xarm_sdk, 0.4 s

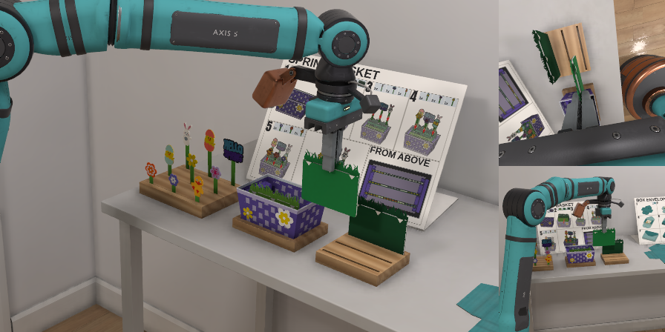R 363 -636 186, 0 0 -100, -92 39 0, 3. Camera -977 -875 735, 89 26 -38, 29 -96 3
arm.set_servo_cartesian([362.6, -635.5, 186.0, -179.8, 0.0, -112.9])
arm.set_gripper_position(24)

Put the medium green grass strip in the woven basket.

arm.set_servo_cartesian([422.5, -549.8, 180.8, -179.7, 0.4, -112.9])
arm.set_gripper_position(2)
